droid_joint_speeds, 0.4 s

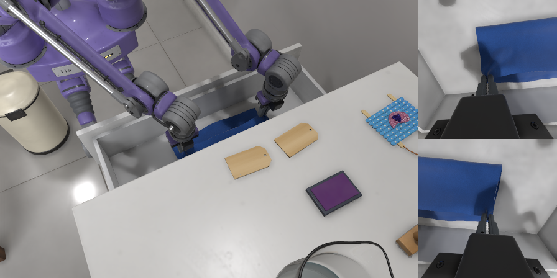R joints -31 51 118 0 91 31, 427 157 592, -22 0 -98, 0 -100 0, 4. L joints 25 45 124 0 91 -25, 426 438 592, -21 0 -98, 0 -100 0, 3. Torso joints 155. Camera 908 40 1435, -48 20 -85, 44 90 -4

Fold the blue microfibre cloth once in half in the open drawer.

[-0.04, 0.02, 0.26, 0.10, 0.16, 0.04, 0.93, 0.04, 0.05, 0.26, -0.05, 0.15, -0.04, 1.00, 0.000]
